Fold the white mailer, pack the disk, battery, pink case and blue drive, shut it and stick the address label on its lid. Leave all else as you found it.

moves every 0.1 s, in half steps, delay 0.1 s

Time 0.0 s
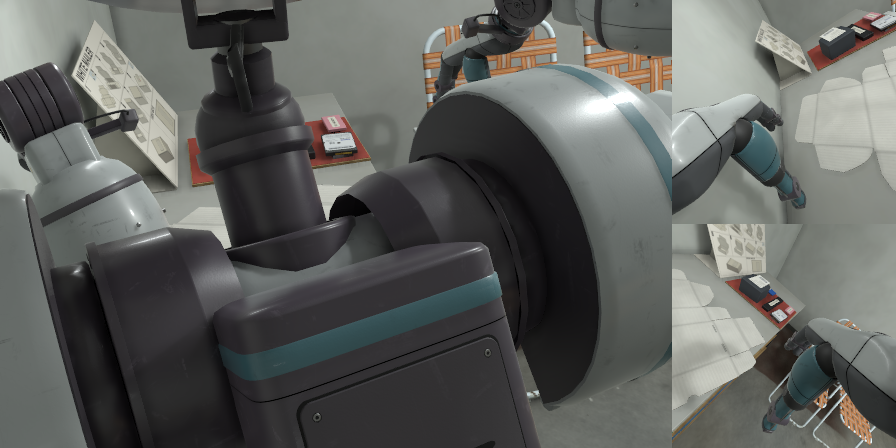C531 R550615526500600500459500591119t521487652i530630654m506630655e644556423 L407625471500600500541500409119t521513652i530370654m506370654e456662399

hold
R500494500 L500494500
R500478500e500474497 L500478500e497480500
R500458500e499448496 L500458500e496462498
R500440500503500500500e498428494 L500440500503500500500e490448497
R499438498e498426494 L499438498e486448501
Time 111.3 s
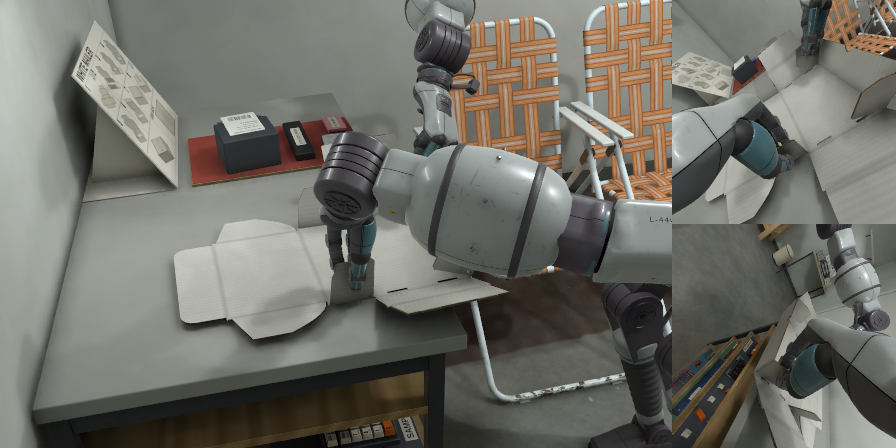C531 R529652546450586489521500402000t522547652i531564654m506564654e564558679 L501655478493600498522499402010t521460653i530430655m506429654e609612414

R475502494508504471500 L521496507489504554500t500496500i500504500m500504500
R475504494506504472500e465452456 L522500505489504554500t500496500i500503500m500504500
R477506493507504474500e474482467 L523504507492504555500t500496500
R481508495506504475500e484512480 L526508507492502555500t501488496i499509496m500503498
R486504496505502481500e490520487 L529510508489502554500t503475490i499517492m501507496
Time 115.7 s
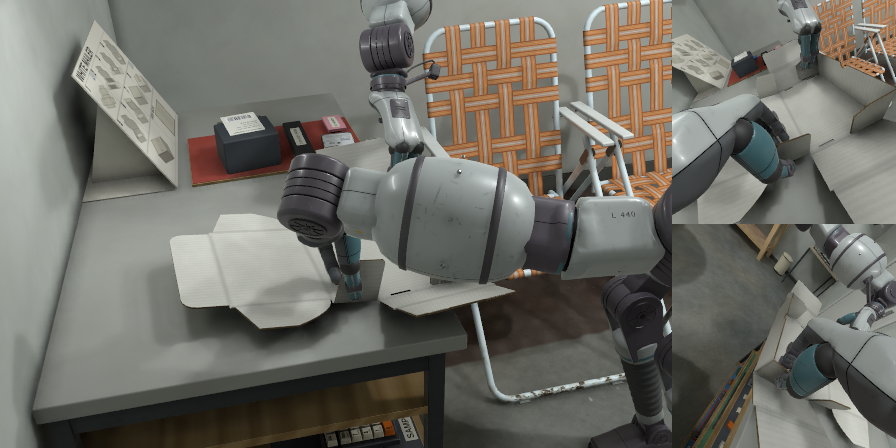C531 R522655544482598498517501402000t522547652i531564654m506564654e554549667 L499657476518598505524500403034t521470653i530415654m506415654e598611423

hold
hold
hold
L506500495500496500500t500497500i500502500m500503500
L513500490500494500500t500495500i500504500m500505500
L514500486500494503500
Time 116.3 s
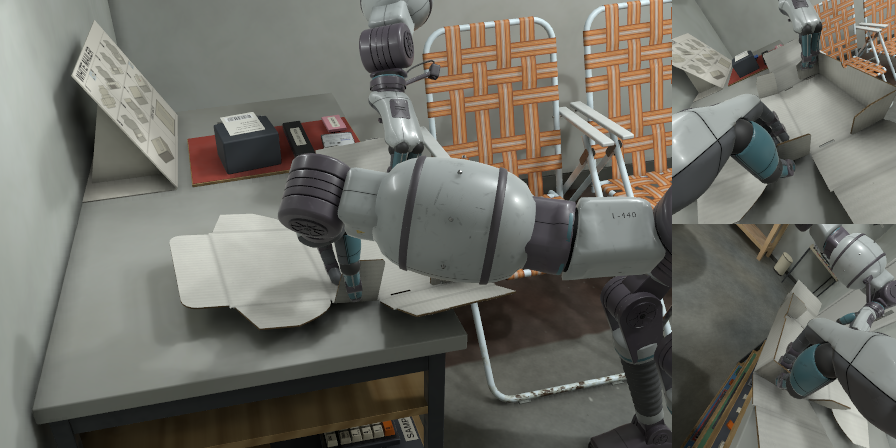C531 R522655544482598498517501402000t522547652i531564654m506564654e554549667 L499657476518598505526500403032t521468653i530416654m506416654e599611422

L511500488500496503500t500496500i500504500m500505500
L508502494t500497500i500504500m500505500
Lt500497500i500504500m500505500
Lt500497500i500504500m500505500
Lt500496500i500504500m500505500
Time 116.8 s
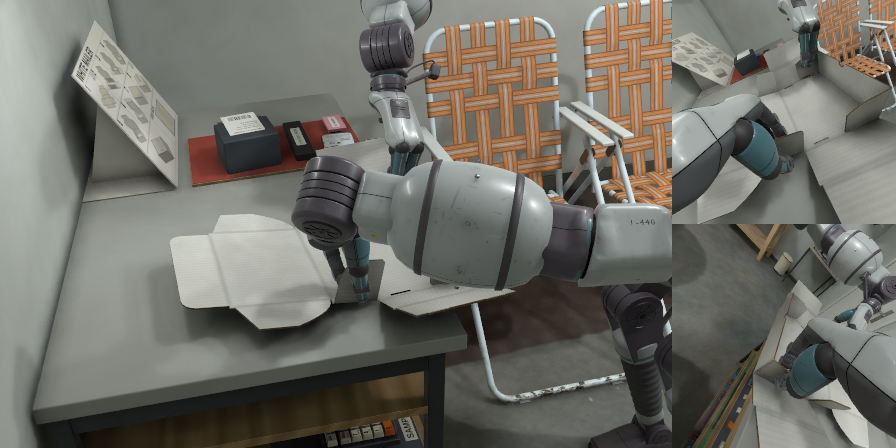C531 R522655544482598498517501402000t522547652i531564654m506564654e554549667 L501657474517598505528500404018t522462653i530422654m506425654e603612419

Lt500496500i500504500m500505500
Lt500496500i500504500m500505500
Lt500496500i500504500m500505500
Lt500496500i500504500m500505500
Lt499496500i500504500m500505500
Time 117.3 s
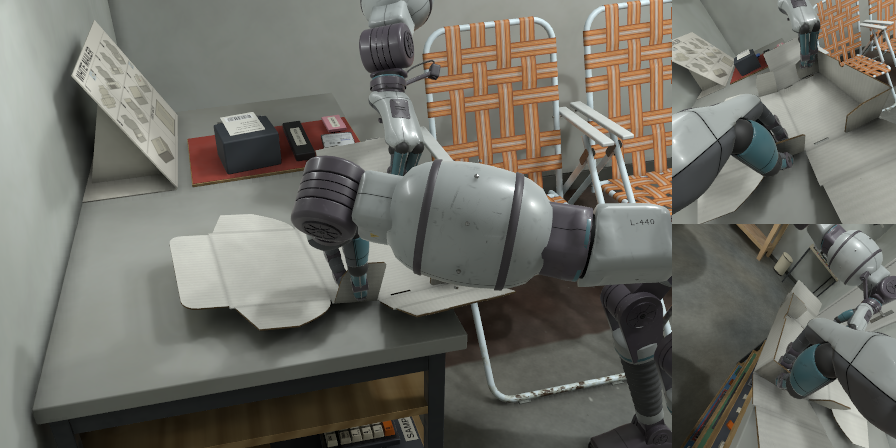C531 R522655544482598498517501402000t522547652i531564654m506564654e554549667 L501657474517598505528500404006t522456653i530428654m506432655e603612419

Lt499496500i500504500m500501500
Lt500501500i500505500
L502500499i500505500m500500499
Lt501492498i500503499m500505498
Lt502477493i500510495m500509496
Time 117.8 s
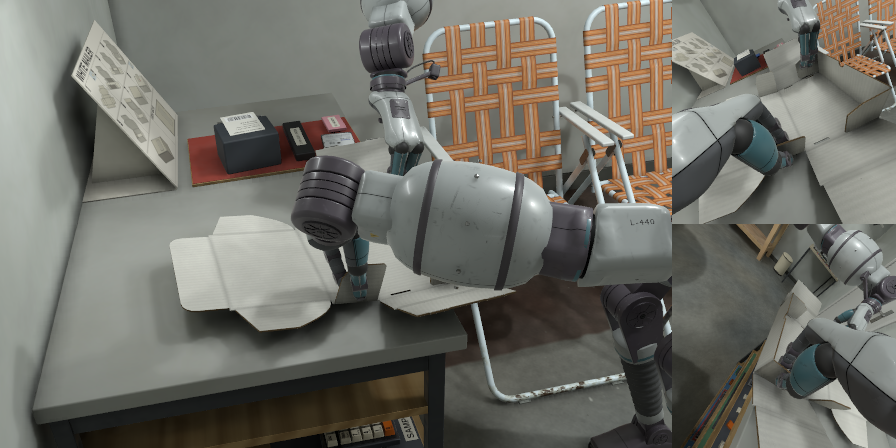C531 R522655544482598498517501402000t522547652i531564654m506564654e554549667 L502657474517598505528500404003t521457653i530434655m506433655e603612419

Lt504465486i499518491m501513494
Lt504465484i499521489m501514493
Li499522489m501515492
hold
hold
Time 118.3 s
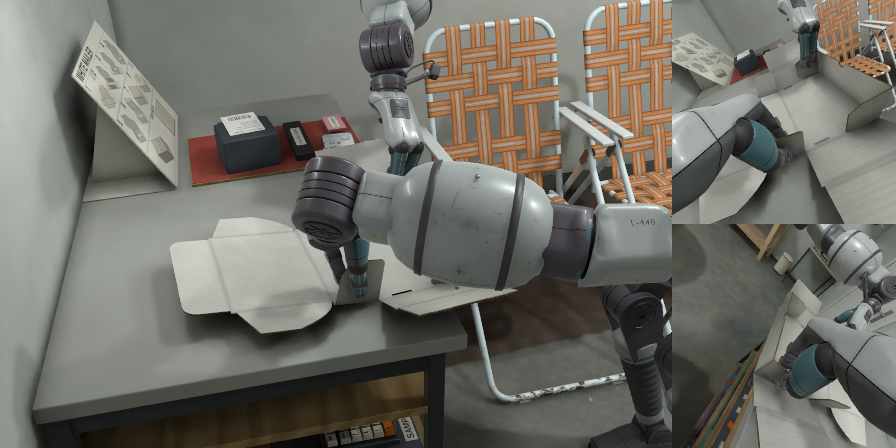C531 R522655544482598498517501402000t522547652i531564654m506564654e554549667 L502657474517598505528500404000t522451653i532434654m506434655e603612419

L499500498
L498500497
L492498499498502501500
L485498504498506504500
L480496511497510512500
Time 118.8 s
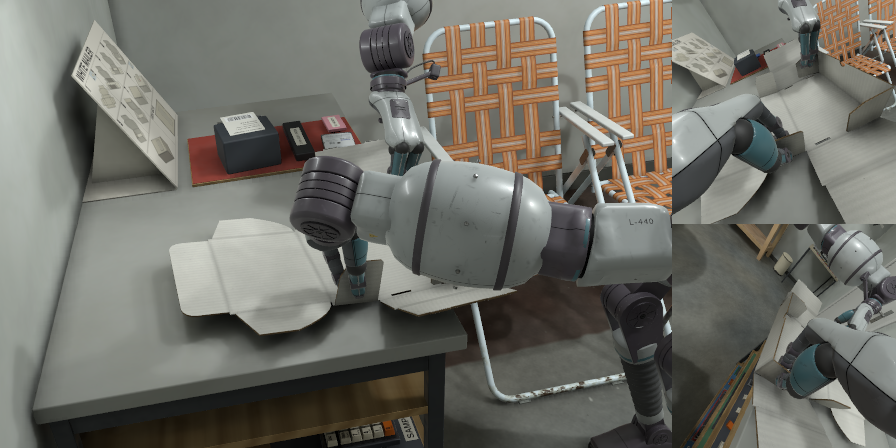C531 R522654544482598498517501401000t522547652i531564654m506564654e554549667 L501657473516599505527500404000t523451653i532435654m506434655e602612419

L481496515495512519500
L490492516494512528500
L502490512493508533500
L512492508493504539500
L519490505491502543500e570516453
